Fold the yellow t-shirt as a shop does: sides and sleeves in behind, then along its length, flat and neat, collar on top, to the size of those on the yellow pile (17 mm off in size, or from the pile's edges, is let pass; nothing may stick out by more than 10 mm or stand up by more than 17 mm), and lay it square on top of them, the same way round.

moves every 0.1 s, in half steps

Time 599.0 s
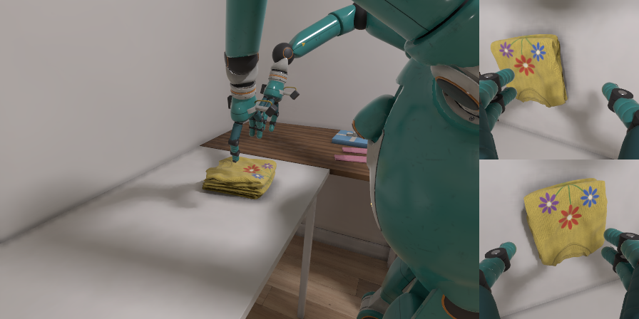C522 R524568485477595478458470414099t500441646i512558647m488557647e603483516 L506567434505595531453530417100t500559646i512442647m488442647e514465360

R525474505t500496500i500504500m500504500 L504474460t500504500i500496500m500496500
R527472504502500499500t500493500i500507500m500507500 L504472460498500501500t500507500i500493500m500493500
R527472504t500497500i500503500m500503500 L507470461t500503500i500497500m500496500
R527470504t500493500i500507500m500508500 L505472461498500501500t500507500i500493500m500493500
R527470504501500497500t500497500i500503500m500503500 L503474462t500503500i500497500m500497500
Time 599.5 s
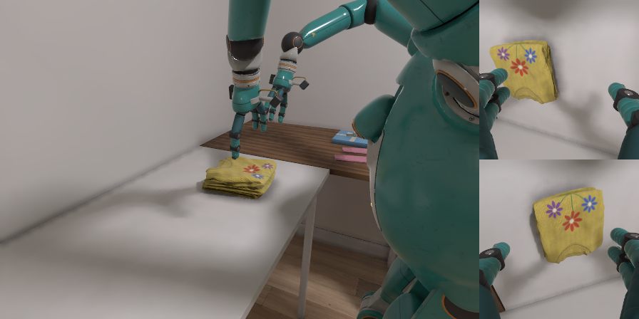C522 R531561486477595479458471414116t500433646i512566647m488566647e611479517 L507560424504595530452528417116t500567646i512434647m488434647e517458349

R527472504t500494500i500507500m500507499 L503476467498500501500t500506500i500493500m500493500
R523476501502500499500t500497500i500503500m500503500 L504478469t500503500i500497500m500497500
R522480502t500494500i500506500m500506500 L503480471497500499500t500506500i500494500m500494500e503498462
R516484501m500504500 L502484478e500500466
R509490500 L500490487e500502482
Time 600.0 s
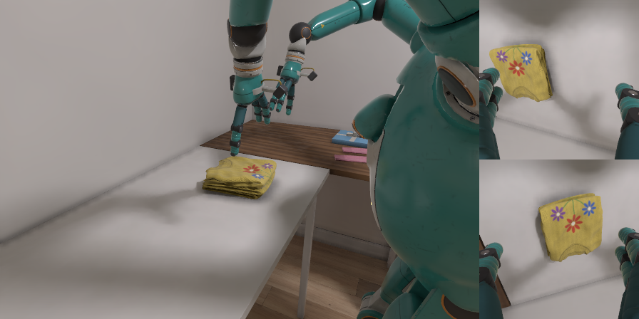C522 R537555487478595480458472414126t500426646i512573647m488573647e618477518 L508554417504596529452527417126t500574646i512427647m488426647e519456339

Le498502492
hold
hold
hold
hold
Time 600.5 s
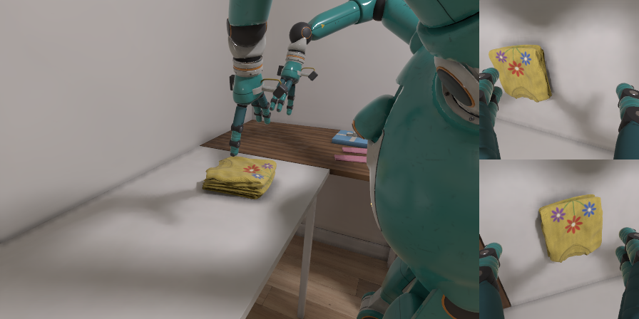C522 R537555486478595480458472414126t500425646i512574647m488574647e618477518 L508554416504596529452527416126t500575646i512426647m488426647e519456338

hold
hold
hold
hold
hold
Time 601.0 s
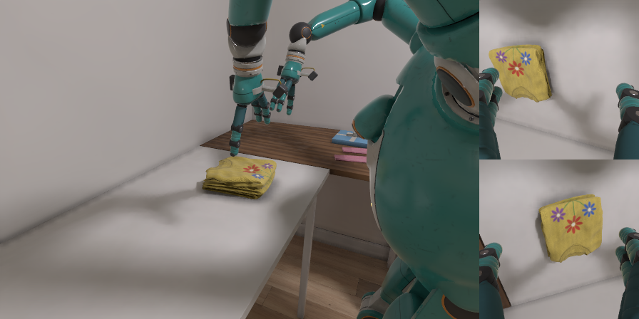C522 R537555486478595480458472414126t500425646i512574647m488574647e618477518 L508554416504596529452527416126t500575646i512426647m488426647e519456339

done
